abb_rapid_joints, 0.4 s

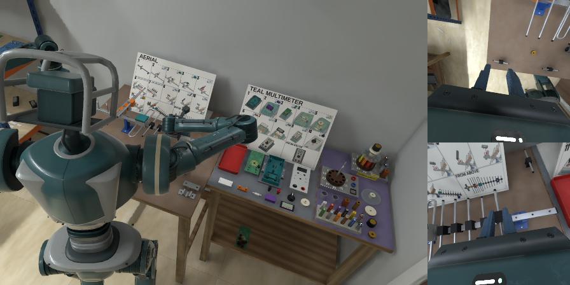R joints 97 62 -119 131 31 -79 105, 461 -292 119, 65 -27 -71, -38 -92 1, 17. L joints 108 44 -91 98 105 -100 28, 459 198 281, 0 0 -100, -45 -89 0, 36. Torso joints 433. Base. Camera -536 -269 1056, 70 -12 -71, -5 -99 11
T_ROB_R: MoveAbsJ [97.1,62.1,-118.6,130.8,31.4,-78.6,105.0], vmax, fine, tool0;
T_ROB_R: g_MoveTo 16.9;
T_ROB_L: MoveAbsJ [108.2,43.8,-90.6,97.7,104.9,-100.2,28.3], vmax, fine, tool0;
T_ROB_L: g_MoveTo 35.7;
Set_torso [432.7];
Set_base [0.0,0.0,0.0];

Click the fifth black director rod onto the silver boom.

T_ROB_R: MoveAbsJ [95.7,61.3,-118.7,130.6,30.2,-78.5,106.5], vmax, fine, tool0;
T_ROB_R: g_MoveTo 8.2;
T_ROB_L: MoveAbsJ [108.2,43.8,-90.6,97.8,104.9,-100.1,28.3], vmax, fine, tool0;
